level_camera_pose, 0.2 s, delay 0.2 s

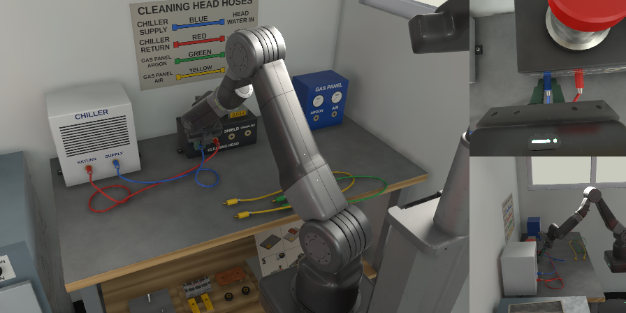R -117 741 1210, -19 88 44, 91 0 41, 15. Base. Camera 802, 0 54 84, 100 0 0
R471685552481588544591500541015 B500500500

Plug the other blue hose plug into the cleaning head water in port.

R471684552481588544591500541034
